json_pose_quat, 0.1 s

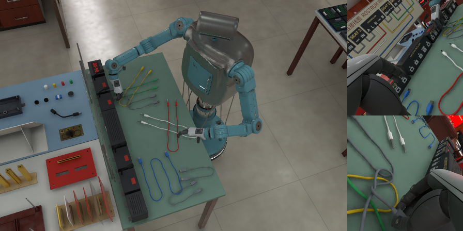R 525 -319 39, 13 -5 -99, 28 96 -1, 10, tips 15 32 124, 20 57 125, 4 57 126. L 422 255 183, 19 -23 -96, -61 73 -29, 96, tips 15 12 123, 21 -106 124, 4 -106 125. Base. Camera 1108 845 1795, -37 -40 -84, -77 63 4
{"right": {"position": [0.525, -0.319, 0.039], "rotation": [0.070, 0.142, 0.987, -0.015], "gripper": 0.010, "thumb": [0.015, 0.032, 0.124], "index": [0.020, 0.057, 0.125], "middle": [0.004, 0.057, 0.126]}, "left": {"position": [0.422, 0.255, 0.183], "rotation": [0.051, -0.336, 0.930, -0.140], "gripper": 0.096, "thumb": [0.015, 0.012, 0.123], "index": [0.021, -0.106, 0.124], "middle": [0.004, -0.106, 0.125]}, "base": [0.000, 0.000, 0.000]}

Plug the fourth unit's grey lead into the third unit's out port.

{"right": {"position": [0.530, -0.320, 0.038], "rotation": [0.082, 0.141, 0.987, -0.017], "gripper": 0.000, "thumb": [0.016, 0.058, 0.114], "index": [0.020, 0.042, 0.118], "middle": [0.005, 0.046, 0.121]}, "left": {"position": [0.421, 0.255, 0.183]}}
